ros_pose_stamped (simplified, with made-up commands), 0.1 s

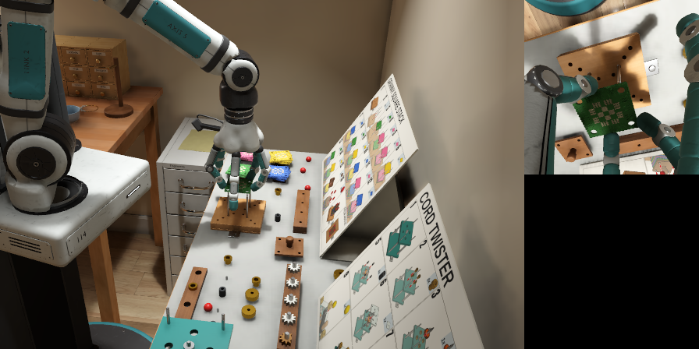R 388 210 93, 0 1 -100, 84 55 1, 55, tips 0 -35 146, 89 -29 145, 20 29 146, -22 29 146, -90 -29 145. Base. Camera 748 -686 658, -28 82 -49, 94 34 3
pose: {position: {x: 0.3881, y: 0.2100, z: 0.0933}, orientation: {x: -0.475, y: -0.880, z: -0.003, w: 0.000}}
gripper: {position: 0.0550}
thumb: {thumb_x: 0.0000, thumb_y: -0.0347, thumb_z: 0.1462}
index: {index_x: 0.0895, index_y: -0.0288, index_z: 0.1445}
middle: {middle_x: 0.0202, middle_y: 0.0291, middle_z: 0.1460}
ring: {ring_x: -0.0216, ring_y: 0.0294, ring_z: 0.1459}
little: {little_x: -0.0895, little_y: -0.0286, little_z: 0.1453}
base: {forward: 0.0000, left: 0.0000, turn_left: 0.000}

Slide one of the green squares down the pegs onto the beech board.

pose: {position: {x: 0.3880, y: 0.2101, z: 0.0916}, orientation: {x: -0.475, y: -0.880, z: -0.003, w: 0.000}}
gripper: {position: 0.0405}
thumb: {thumb_x: 0.0000, thumb_y: -0.0290, thumb_z: 0.1442}
index: {index_x: 0.0892, index_y: -0.0286, index_z: 0.1447}
middle: {middle_x: 0.0170, middle_y: 0.0272, middle_z: 0.1450}
ring: {ring_x: -0.0174, ring_y: 0.0227, ring_z: 0.1434}
little: {little_x: -0.0895, little_y: -0.0284, little_z: 0.1454}
